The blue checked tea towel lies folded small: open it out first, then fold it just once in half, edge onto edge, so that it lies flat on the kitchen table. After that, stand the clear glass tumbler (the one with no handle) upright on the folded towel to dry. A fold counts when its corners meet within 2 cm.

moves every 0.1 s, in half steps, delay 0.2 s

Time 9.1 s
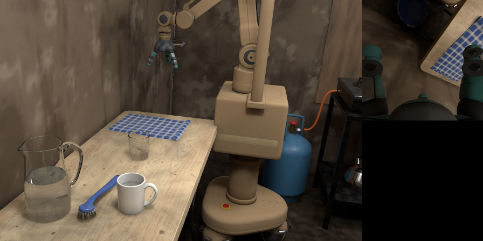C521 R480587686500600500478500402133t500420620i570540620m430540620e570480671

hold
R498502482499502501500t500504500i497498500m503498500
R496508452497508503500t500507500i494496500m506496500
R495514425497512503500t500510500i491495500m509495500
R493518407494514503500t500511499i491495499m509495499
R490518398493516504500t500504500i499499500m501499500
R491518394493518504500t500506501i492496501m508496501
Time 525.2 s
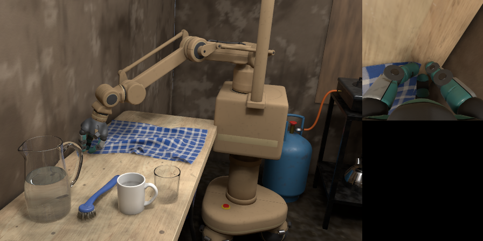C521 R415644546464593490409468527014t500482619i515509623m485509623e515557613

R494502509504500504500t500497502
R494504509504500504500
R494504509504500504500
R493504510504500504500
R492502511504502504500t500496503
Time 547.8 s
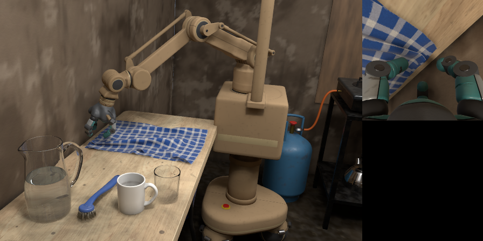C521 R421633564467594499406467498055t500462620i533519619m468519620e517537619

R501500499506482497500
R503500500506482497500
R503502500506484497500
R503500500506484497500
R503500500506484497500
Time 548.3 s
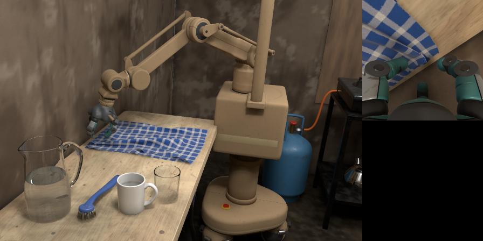C521 R421634563470595499407470480056t500462620i533519620m467519620e516538619

R503500500506484497500
R503502500506482497500
R503502500506482497500
R503500500507484496500
R503500500507484496500
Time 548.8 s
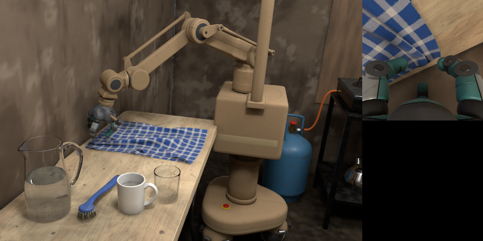C521 R422634563472596500410474466056t500462620i533519620m467519620e516539619

R504502499506484497500
R503500500506484497500
R503500500506482497500
R501500499506482497500
R503502500506484497500
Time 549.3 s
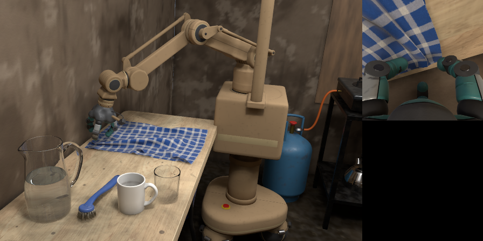C521 R422635563475597501415479451056t500462620i533519620m467519620e516540619

R504502499506484497500
R503500500506484497500
R501500499506484497500
R503500500506484497500
R504502499506484497500
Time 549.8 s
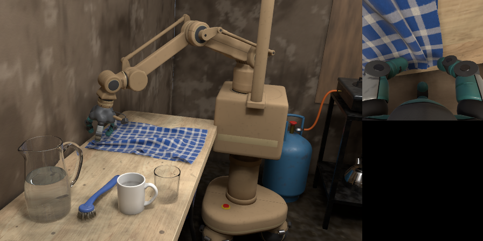C521 R423635563477597503423484438056t500462620i533519620m467519620e516541618

R503500500506484497500
R503500500504486499500
R500500500501492499500
hold
R500500500
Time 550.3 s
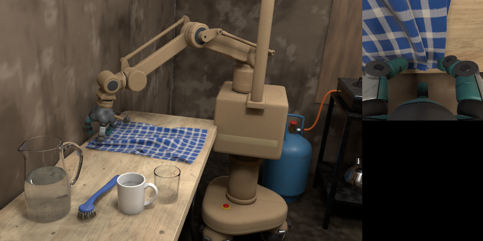C521 R424636563479598504433489426056t500462620i533519620m467519620e515543618

hold
R501500501
R499514501
R496528504
R494534503
R496530504
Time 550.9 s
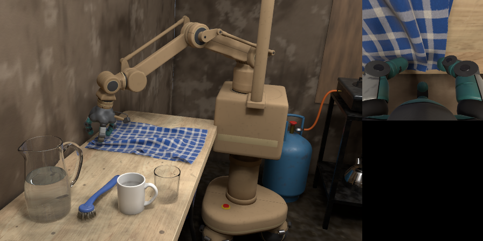C521 R424637563480598504433489426056t500462620i533519620m467519620e515544618

R497518503
hold
hold
hold
Rt500504500i497498500m503498500
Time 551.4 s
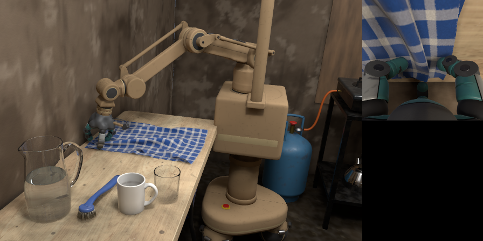C521 R422643563480598504433489426056t500462620i533519620m467519620e514548617

Rt500505500i496497500m504497500
Rt500505500
Rt500505500i495497500m505497500
Rt500506500i495497500m505497500
R500500500t500506500
Rt500506500i495497500m505497500
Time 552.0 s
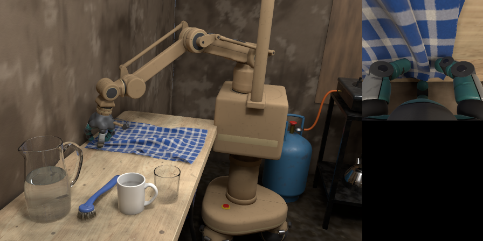C521 R422643563480598504433489426043t500468620i528516620m472516620e514548618

Rt500506500i495497500m505497500
Rt500506500i495497500m505497500
Rt500506500i495497500m505497500
Rt500506499i495497499m505497499
Rt500507499i494496502m507496502
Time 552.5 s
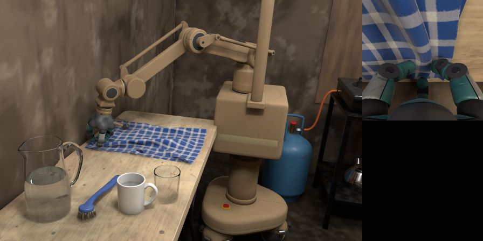C521 R422643563480598504433489426029t500476620i522513620m478513620e514548618

Rt500506499i494496502m506496502
Rt500506500i493496501m507496501
Rt500505500
Rt500505500i495497498m505497498
Rt500506499
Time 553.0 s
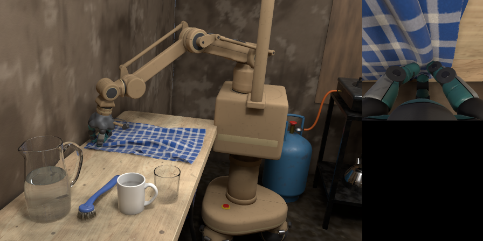C521 R422643563480598504433489426013t500484620i515509623m485509623e514548617

Rt500506499
Rt500505498
Rt500504498
hold
hold
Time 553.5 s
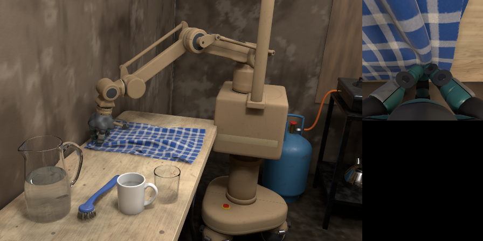C521 R422643563480598504433489426003t500492619i512507621m488507621e514548617

Rt500502499i503502502m497502502
Rt500503499
hold
Rt500501500i499500500m500500501
Rt500507495i489493493m511494493
Rt500501500i499500500m501500500
Rt500501499i498499499m502499499
Rm502499499
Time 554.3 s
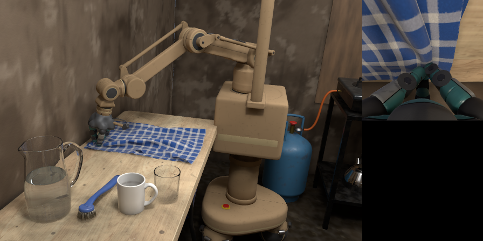C521 R422643563480598504433489426000t500495616i512507621m489507621e514548618

Rm501499499
R501500501t500498501
hold
Ri502501501m503498498
Rt500496502
R500500500m503498498
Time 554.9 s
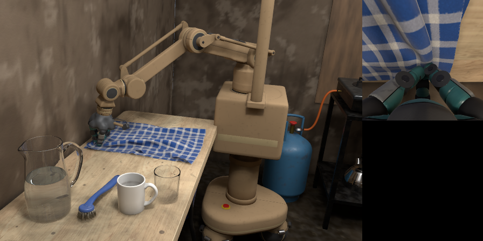C521 R422643564480598504433489426002t500493617i513508622m489506620e514548618

Rt500496502m503498498
Rm503498498
Rm503498498
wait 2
R500502500
hold
Ri502501501
hold
Rt500502499i499499500
Rt500509494i488493492m512493491
Rt500515488i480488483m520489481
Rt500517486i477487479m522487476
Rt500518486i478487478m522487474
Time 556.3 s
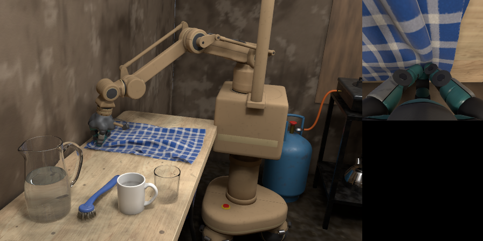C521 R422644563480598504433489426000t500490619i510506620m493504618e514549617

Ri480488480
R503490500t500519486m521488475
R503476500
R510464496
R524460490t500519485i479488479m522487475
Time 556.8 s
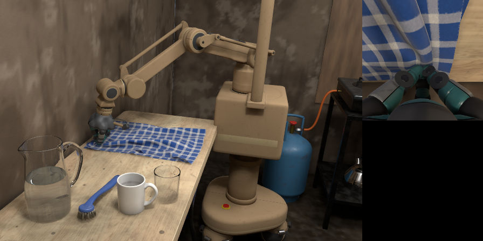C521 R423643563480598504433489426000t500491619i508505619m494504618e514548617

R534460485t500519484i479488478m523487474
R534462485
R524472490
R511488494t500515488i484491485m518490481
Rt500509493i490494492m512493489
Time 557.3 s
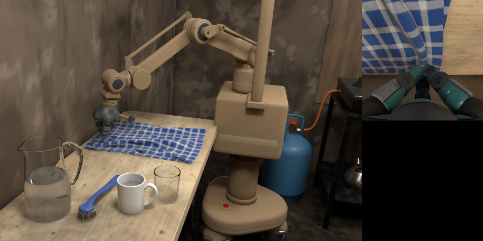C521 R429632560479598504433489426000t500491619i508505619m494504618e518537617

Rt500504497i497498498m505497495
Rt500501498i501500500m502499497
R500500497t500499499i502501500m500500498
R498502490t500491502i508504502m491505502
R497502483t500482502i514508502m483510502
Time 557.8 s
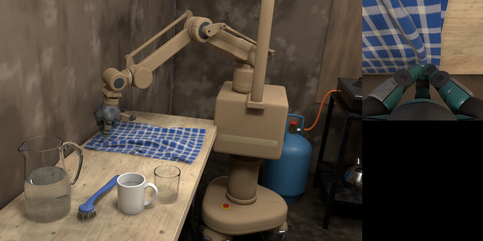C521 R430632560480598504433489426000t500489619i510506620m493504618e519537617

R497504483t500479501i516510500m483510500
R497504483m483510501
R497504483t500492499m489506500
R497504483
R497504483t500500499i502501500m498501501
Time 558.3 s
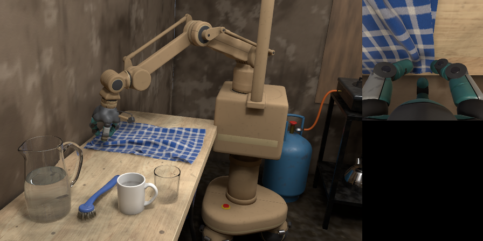C521 R429633556480598504433489426037t500469620i524514620m476514619e518541615

R497502489t500501500
R498500493
hold
Rm501500499
Rt500501500i499500500
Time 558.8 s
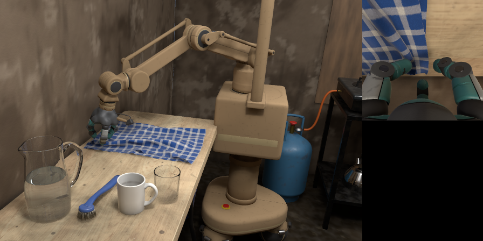C521 R428634553480598504433489426042t500469620i527516620m473516620e518545614

R499500501500502500500t500504500i496498500m504498500
R499500501497508500500t500505500i495497499m504498500
R496502501494514503500t500505500m504498500
R494502500494516503500t500505498i493496497m506497497
R494500500494516503500t500502500i499499500m501499500
R496500499494516503500m501500500
